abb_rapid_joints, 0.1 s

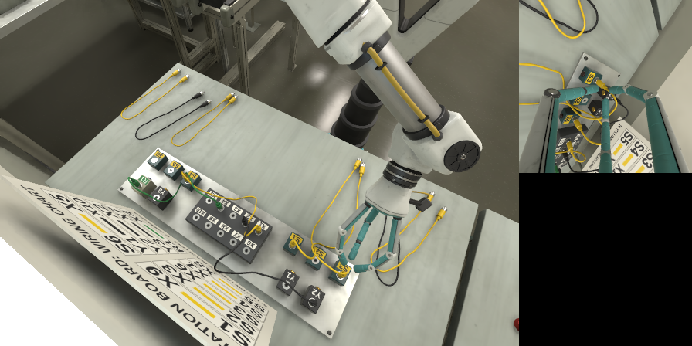R joints 113 2 -122 98 -119 63 -67, 614 90 102, 68 0 -73, 73 -7 68, 22, tips 0 -22 199, 13 8 199, -13 8 200. Torso joints 384. Base. Camera 772 -46 688, -40 -22 -89, -45 89 -2
MoveAbsJ [112.7,2.4,-122.2,97.5,-118.9,62.8,-67.3], vmax, fine, tool0;
g_MoveTo 22.0;
Set_thumb [0.0,-21.7,199.3];
Set_index [13.0,7.7,199.5];
Set_middle [-13.1,8.2,199.6];
Set_torso [384.1];
Set_base [0.0,0.0,0.0];

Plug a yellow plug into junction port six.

MoveAbsJ [115.3,5.9,-119.0,97.6,-106.1,62.4,-78.8], vmax, fine, tool0;
g_MoveTo 22.1;
Set_thumb [0.0,-21.2,199.3];
Set_index [12.4,7.1,199.1];
Set_middle [-12.5,8.6,199.6];
Set_base [0.1,0.0,0.0];
